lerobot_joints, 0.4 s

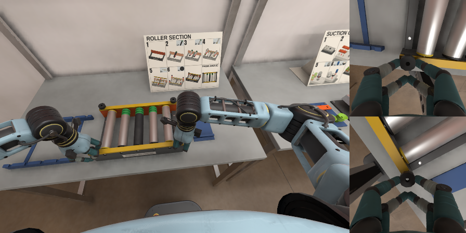R joints 61 34 -79 119 66 -95 109, 363 -69 96, 1 0 -100, 88 -47 0, 23, tips 17 -20 130, 19 19 131, -19 5 127, -19 -5 127. L joints 69 80 -88 130 -105 78 -33, 351 289 96, 0 0 -100, 11 -99 0, 24, tips 18 20 130, 19 -20 131, -19 -5 126, -19 5 126. Torso joints 773. Base. Camera 126 -6 613, 58 -7 -81, -11 -99 0
{"right_j1.pos": 60.8, "right_j2.pos": 34.2, "right_j3.pos": -79.0, "right_j4.pos": 118.5, "right_j5.pos": 65.6, "right_j6.pos": -95.5, "right_j7.pos": 108.9, "right_grip.pos": 21, "right_thumb_x.pos": 17.2, "right_thumb_y.pos": -20.0, "right_thumb_z.pos": 130.1, "right_index_x.pos": 18.6, "right_index_y.pos": 19.5, "right_index_z.pos": 130.5, "right_middle_x.pos": -18.6, "right_middle_y.pos": 5.2, "right_middle_z.pos": 126.8, "right_ring_x.pos": -18.6, "right_ring_y.pos": -5.1, "right_ring_z.pos": 126.7, "left_j1.pos": 69.2, "left_j2.pos": 80.0, "left_j3.pos": -87.8, "left_j4.pos": 129.6, "left_j5.pos": -104.6, "left_j6.pos": 78.3, "left_j7.pos": -32.6, "left_grip.pos": 21, "left_thumb_x.pos": 18.3, "left_thumb_y.pos": 19.9, "left_thumb_z.pos": 130.2, "left_index_x.pos": 18.6, "left_index_y.pos": -20.1, "left_index_z.pos": 130.9, "left_middle_x.pos": -18.6, "left_middle_y.pos": -5.2, "left_middle_z.pos": 126.1, "left_ring_x.pos": -18.6, "left_ring_y.pos": 5.2, "left_ring_z.pos": 126.1, "t1.pos": 773.4, "forward.pos": 0.0, "left.pos": 0.0, "turn_left.pos": 0.0}

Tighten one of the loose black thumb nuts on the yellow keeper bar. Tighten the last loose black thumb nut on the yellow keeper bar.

{"right_j1.pos": 57.4, "right_j2.pos": 32.7, "right_j3.pos": -76.3, "right_j4.pos": 119.1, "right_j5.pos": 63.6, "right_j6.pos": -98.3, "right_j7.pos": 134.4, "right_grip.pos": 8, "right_thumb_x.pos": 18.4, "right_thumb_y.pos": 1.9, "right_thumb_z.pos": 121.1, "right_index_x.pos": 18.6, "right_index_y.pos": -14.5, "right_index_z.pos": 112.5, "right_middle_x.pos": -18.6, "right_middle_y.pos": -13.9, "right_middle_z.pos": 114.8, "right_ring_x.pos": -18.6, "right_ring_y.pos": 13.9, "right_ring_z.pos": 114.8, "left_j1.pos": 69.2, "left_j2.pos": 80.2, "left_j3.pos": -87.7, "left_j4.pos": 129.7, "left_j5.pos": -104.6, "left_j6.pos": 78.2, "left_j7.pos": -32.6, "left_grip.pos": 8, "left_thumb_x.pos": 18.2, "left_thumb_y.pos": -3.4, "left_thumb_z.pos": 120.6, "left_index_x.pos": 18.6, "left_index_y.pos": 16.1, "left_index_z.pos": 111.8, "left_middle_x.pos": -18.6, "left_middle_y.pos": 13.5, "left_middle_z.pos": 114.8, "left_ring_x.pos": -18.6, "left_ring_y.pos": -13.5, "left_ring_z.pos": 114.8, "t1.pos": 773.5, "forward.pos": 0.0, "left.pos": 0.0, "turn_left.pos": 0.0}
